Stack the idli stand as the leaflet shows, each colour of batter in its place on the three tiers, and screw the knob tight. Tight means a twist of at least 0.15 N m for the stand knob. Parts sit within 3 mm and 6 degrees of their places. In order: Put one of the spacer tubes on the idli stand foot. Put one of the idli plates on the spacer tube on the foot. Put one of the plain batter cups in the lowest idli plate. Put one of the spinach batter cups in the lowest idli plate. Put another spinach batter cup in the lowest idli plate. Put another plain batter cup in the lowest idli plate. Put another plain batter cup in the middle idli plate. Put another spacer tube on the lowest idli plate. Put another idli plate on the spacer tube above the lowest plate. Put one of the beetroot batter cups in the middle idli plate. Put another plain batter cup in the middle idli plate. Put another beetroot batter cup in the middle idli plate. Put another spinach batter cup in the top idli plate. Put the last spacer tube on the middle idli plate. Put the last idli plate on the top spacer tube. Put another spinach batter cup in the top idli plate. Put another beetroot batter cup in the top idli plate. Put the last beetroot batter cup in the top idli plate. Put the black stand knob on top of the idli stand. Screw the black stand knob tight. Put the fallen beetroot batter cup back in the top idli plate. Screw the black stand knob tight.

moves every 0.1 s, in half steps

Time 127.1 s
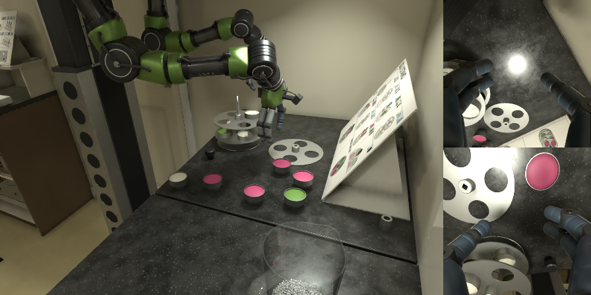C529 R531598445499600500442500418066t500458645i512541647m488541647e435535442 L532585528500600500595500533059t500539645i512463646m488462646e435540551

R516552397500520498500
R513558419498516498500
R507560451498510498500
R505554475
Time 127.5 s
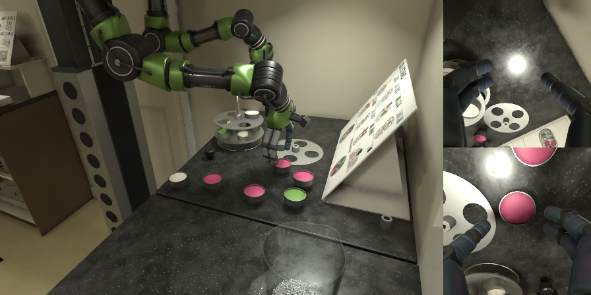C529 R534607433500600500435500424066t500458645i512541647m488541647e439533438 L532585528500600500595500533059t500539645i512463646m488462646e435540551

R501546492
R502538500500502500500
R500524502
hold
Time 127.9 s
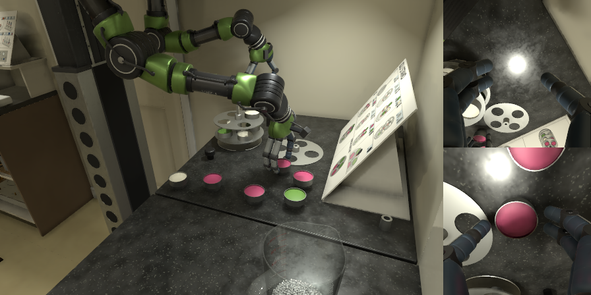C529 R534613432500600500435500424066t500458645i512541647m488541647e442532437 L532585528500600500595500533059t500539645i512463646m488462646e435540551

hold
Rt500504500i500496500m500496500
Rt500505500i500495500m500495500
Rt500505500i500495500
Rt500505500i500495500m500495500
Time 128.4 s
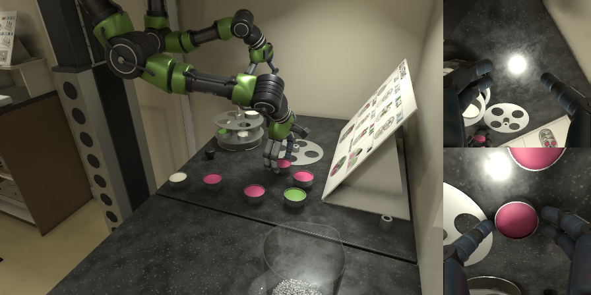C529 R534614432500600500435500424058t500462645i512537647m488537647e442532437 L532585528500600500595500533059t500539645i512463646m488462646e435540551

Rt500505500i500495500m500495500
Rt500505500i500495500m500495500
Rt500505500i500495500m500495500
Rt500501500i500495500m500495500
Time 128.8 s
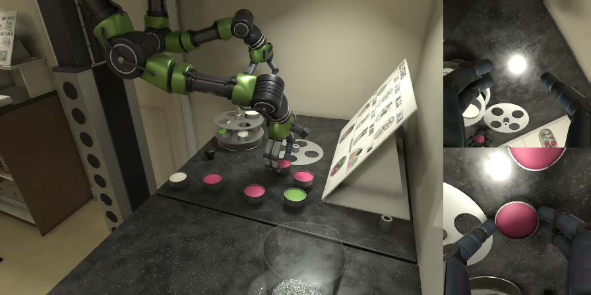C529 R534614432500600500435500424049t500466646i512533647m488532647e442532437 L532585528500600500595500533059t500539645i512463646m488462646e435540551

Rt500499500i500500499m500494500
Rt500499500i500500499m500494500
Rt500503500i500498500m500499500
Rt500509498i500494499m500496498
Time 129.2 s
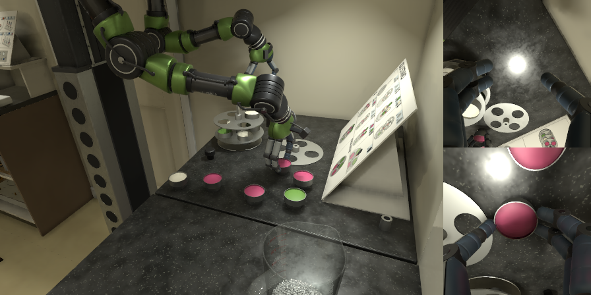C529 R534614432500600500435500424048t500465646i512532646m488528647e442532437 L532585528500600500595500533059t500539645i512463646m488462646e435540551

Rt500514497i500490499m500493498
Rt500515496i500489498m500490497
hold
R498492500m500489498
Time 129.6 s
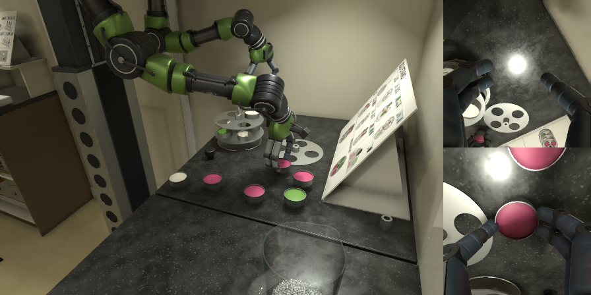C529 R534614432500600500435500424045t500468645i512531646m488529647e442532437 L532585528500600500595500533059t500539645i512463646m488462646e435540551

R500480498i500488498
R500466500t500512498
R500452500
R495442505
